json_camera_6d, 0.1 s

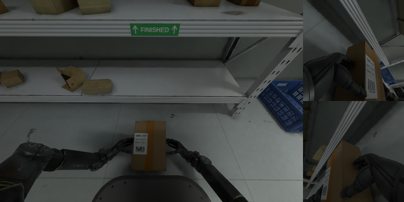R 93 265 695, -100 -2 2, 3 -51 86, 72, tips 13 -5 104, 18 84 105, 5 76 104, -10 84 102, -23 82 89. L -116 260 697, 100 2 -1, -2 51 -86, 75, tips 13 6 104, 18 -84 105, 4 -81 105, -11 -83 102, -23 -82 89. Base. Head 0 49. Camera 807, 0 -66 -75
{"right": {"position": [0.093, 0.265, 0.695], "rotation": [0.005, -0.859, -0.512, 0.032, -0.512, 0.858], "gripper": 0.072, "thumb": [0.013, -0.005, 0.104], "index": [0.018, 0.084, 0.105], "middle": [0.005, 0.076, 0.104], "ring": [-0.010, 0.084, 0.102], "little": [-0.023, 0.082, 0.089]}, "left": {"position": [-0.116, 0.260, 0.697], "rotation": [0.017, -0.861, -0.509, -0.020, 0.509, -0.861], "gripper": 0.075, "thumb": [0.013, 0.006, 0.104], "index": [0.018, -0.084, 0.105], "middle": [0.004, -0.081, 0.105], "ring": [-0.011, -0.083, 0.102], "little": [-0.023, -0.082, 0.089]}, "base": [0.000, 0.000, 0.000], "head": [-0.003, 0.849]}

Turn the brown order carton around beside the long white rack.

{"right": {"position": [0.086, 0.265, 0.696], "rotation": [0.014, -0.860, -0.511, -0.054, -0.511, 0.858], "gripper": 0.069, "thumb": [0.014, -0.004, 0.104], "index": [0.018, 0.085, 0.104], "middle": [0.005, 0.071, 0.107], "ring": [-0.010, 0.083, 0.102], "little": [-0.024, 0.083, 0.088]}, "left": {"position": [-0.109, 0.259, 0.698], "rotation": [0.008, -0.861, -0.509, -0.105, 0.506, -0.856], "gripper": 0.058, "thumb": [0.013, 0.004, 0.105], "index": [0.018, -0.083, 0.105], "middle": [0.005, -0.068, 0.106], "ring": [-0.011, -0.083, 0.102], "little": [-0.023, -0.082, 0.089]}, "base": [0.000, 0.000, 0.000], "head": [-0.003, 0.849]}
